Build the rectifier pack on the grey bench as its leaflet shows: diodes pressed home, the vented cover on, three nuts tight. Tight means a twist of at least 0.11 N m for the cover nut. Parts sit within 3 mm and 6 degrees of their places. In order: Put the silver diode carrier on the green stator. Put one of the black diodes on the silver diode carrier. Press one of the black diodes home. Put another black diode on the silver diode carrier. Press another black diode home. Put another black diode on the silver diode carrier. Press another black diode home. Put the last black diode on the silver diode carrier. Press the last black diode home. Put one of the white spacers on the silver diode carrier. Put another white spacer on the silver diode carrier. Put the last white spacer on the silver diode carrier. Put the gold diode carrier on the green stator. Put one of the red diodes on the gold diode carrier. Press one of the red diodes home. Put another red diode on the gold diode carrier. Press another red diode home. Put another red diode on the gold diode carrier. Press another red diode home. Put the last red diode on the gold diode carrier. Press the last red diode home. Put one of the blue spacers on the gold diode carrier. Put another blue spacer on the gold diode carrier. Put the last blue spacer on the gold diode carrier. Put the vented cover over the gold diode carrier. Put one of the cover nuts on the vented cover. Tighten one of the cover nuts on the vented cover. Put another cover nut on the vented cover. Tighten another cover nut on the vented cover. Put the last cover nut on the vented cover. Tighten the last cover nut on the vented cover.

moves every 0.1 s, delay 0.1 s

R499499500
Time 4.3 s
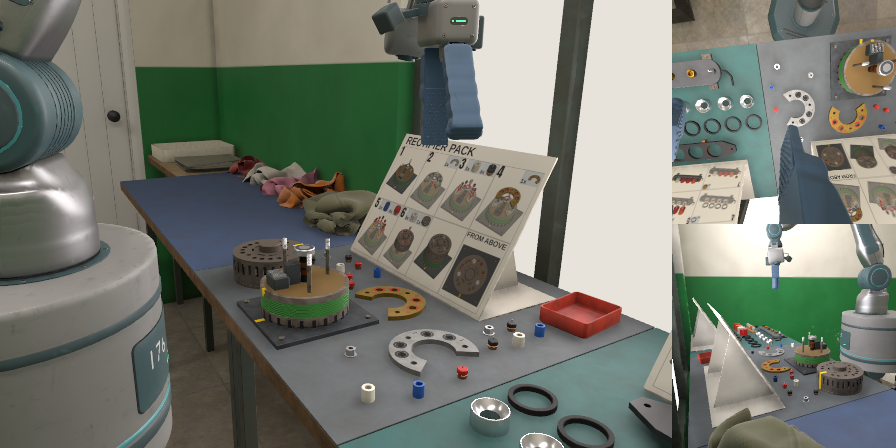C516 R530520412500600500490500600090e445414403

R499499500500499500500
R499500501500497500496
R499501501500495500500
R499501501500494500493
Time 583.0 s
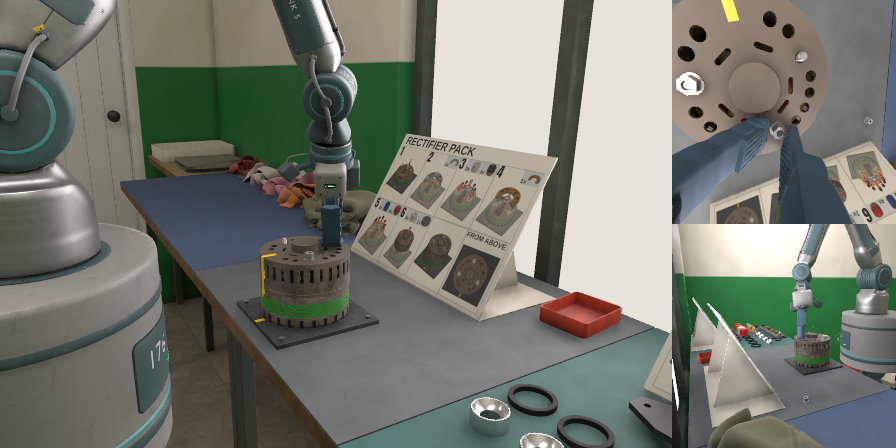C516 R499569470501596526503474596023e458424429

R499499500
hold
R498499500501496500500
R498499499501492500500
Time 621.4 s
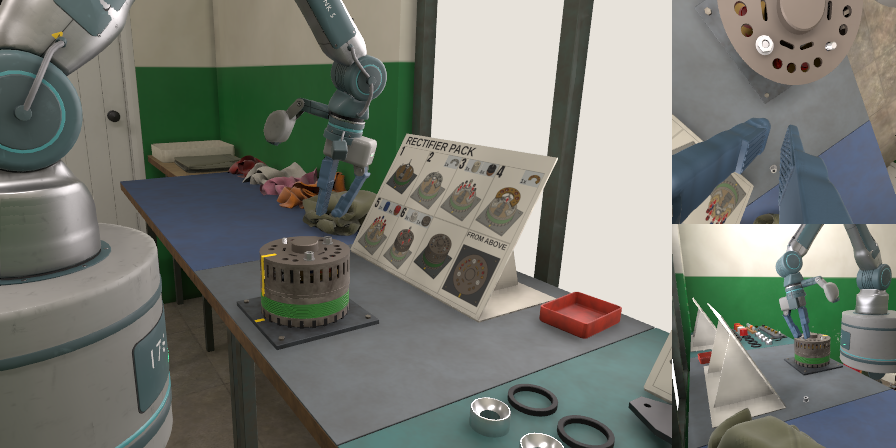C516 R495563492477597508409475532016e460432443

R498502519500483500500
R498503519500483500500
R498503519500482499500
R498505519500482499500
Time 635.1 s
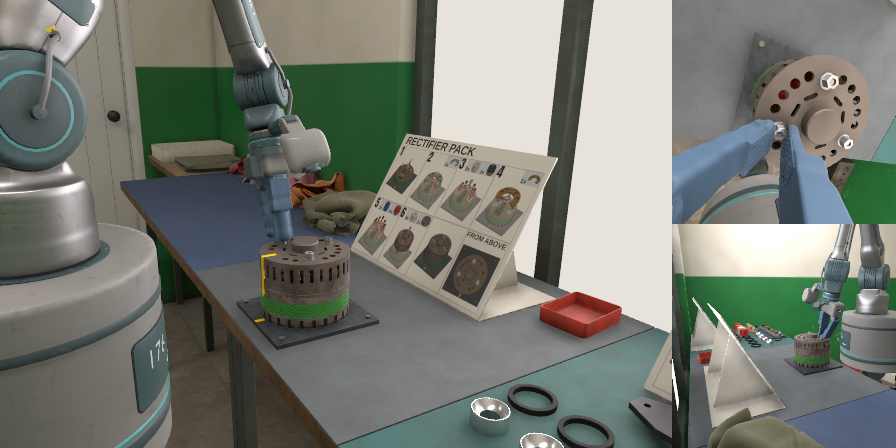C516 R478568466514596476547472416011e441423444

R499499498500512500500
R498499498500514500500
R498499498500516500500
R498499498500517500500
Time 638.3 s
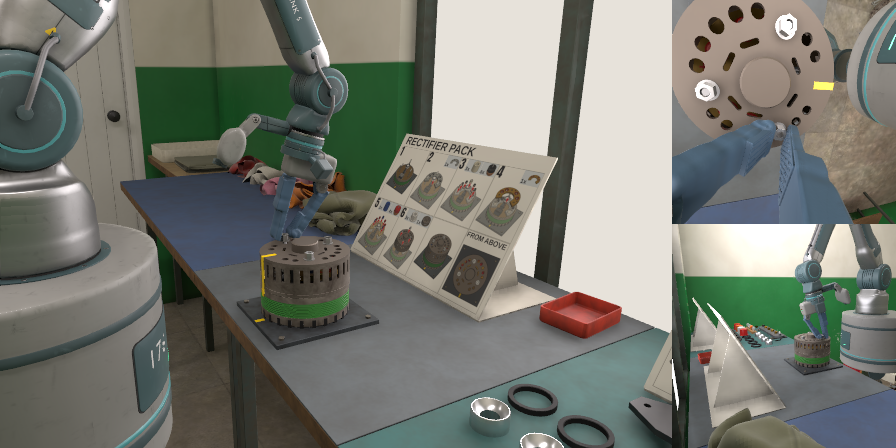C516 R476568470473596494407472475011e454427439

R499500498500514500500
R499500498500511500500
hold
hold
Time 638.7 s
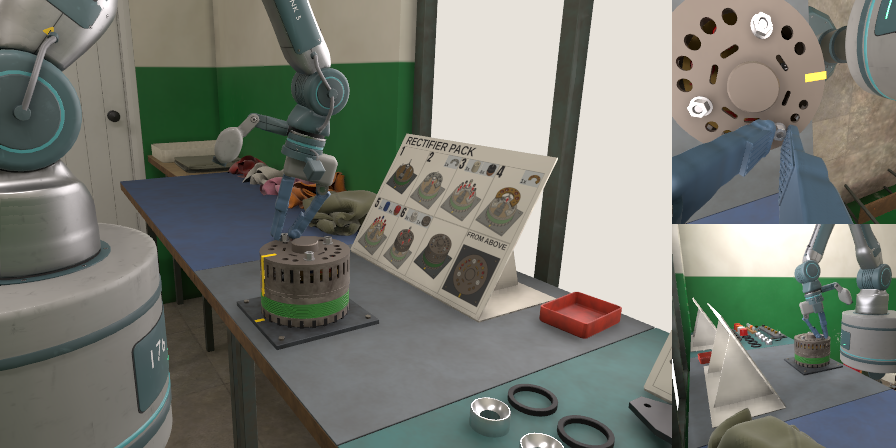C516 R476568470472596499404472494011e454426438

R499499499500500500500
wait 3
R499499499500500500505
R498499499
hold
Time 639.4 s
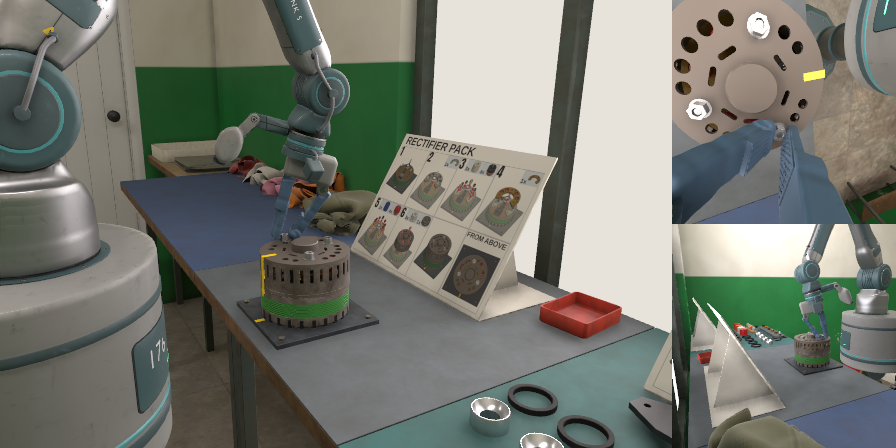C516 R476568470472596499404472495011e455426438

R498501499
R498499500
hold
R499498499500496500500
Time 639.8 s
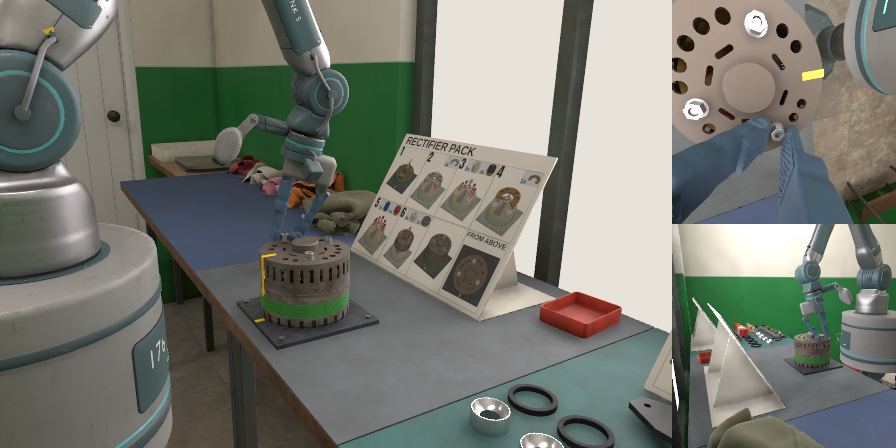C516 R476568470472596499404472495016e454426438

R499499498500491500500
R498499498500486500500
R498499497500483500500
R498498496500482499500
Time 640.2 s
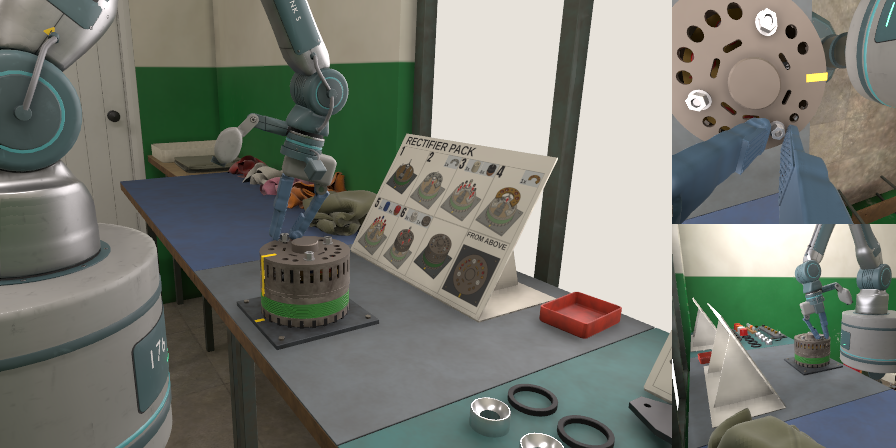C516 R475568470472596495405472484016e454426439

R498498496500482499500
R498498497500482500500
R499499497500481500500
R499499497500481500500
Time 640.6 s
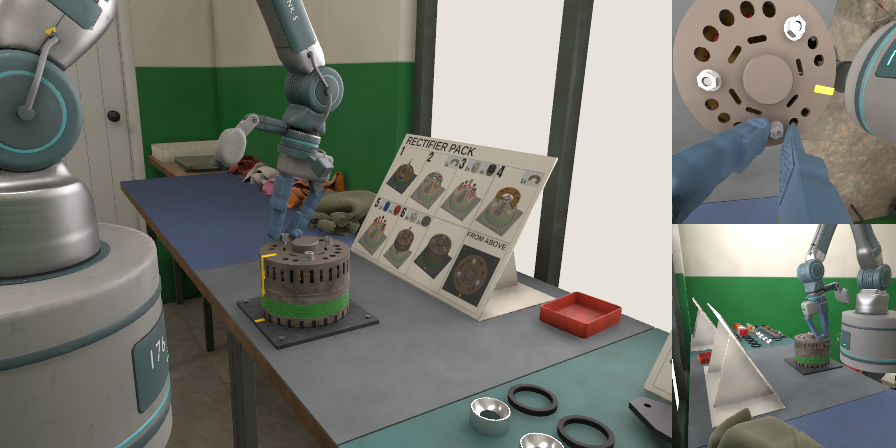C516 R475568469475596488413472459016e453427440

R499499497500482499500
R499499497500482499500
R499499497500482500500
R500499497500482500500
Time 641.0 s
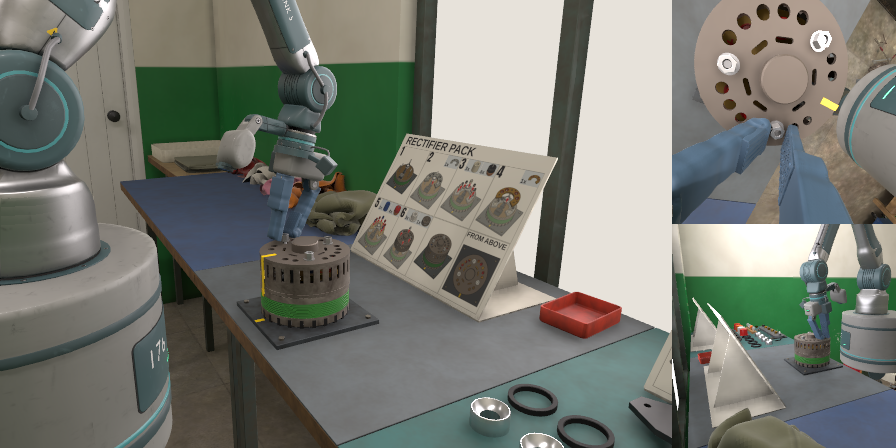C516 R475568468480596482428473437016e451427442

R500499497500481500500
R500498497500481500500
R499498497500482499500
R500499497500482499500
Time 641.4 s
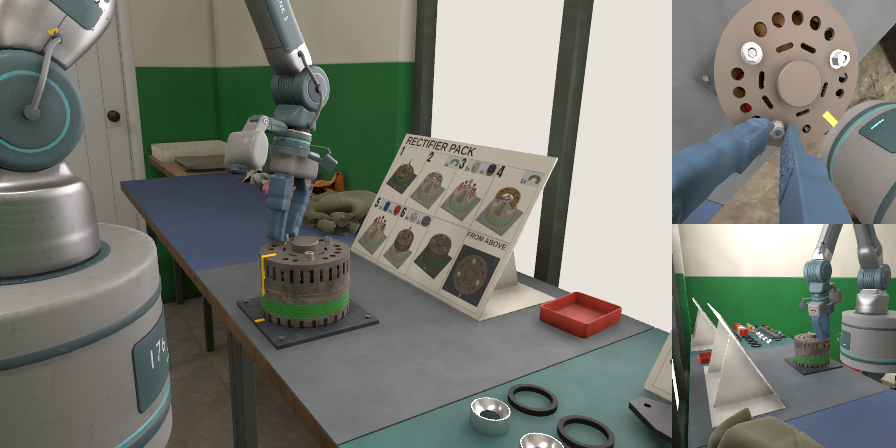C516 R475568468485596477448473419016e449426444

R500499497500482500500
R501499497500481500500
R501499497500481500500
R500499497500482500500
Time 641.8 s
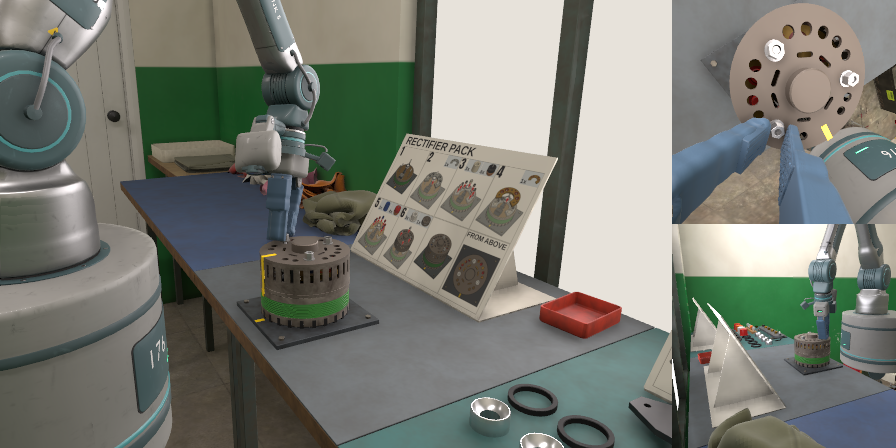C516 R476568467492596474472473408016e447426444

R501499497500482499500
R501499498501482499500
R501499498501482500500
R501499498500482500500
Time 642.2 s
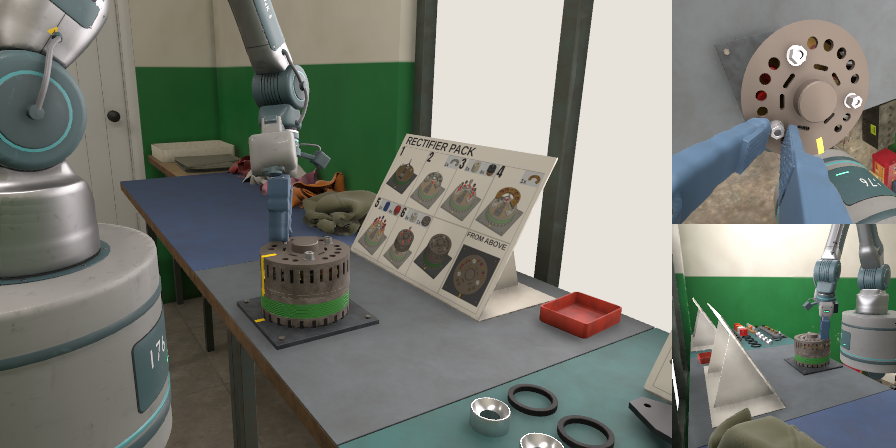C516 R476568466500596473498473404016e445425444

R501499498500481500500
R501498498500481500500
R501498498501482499500
R501499498500482499500
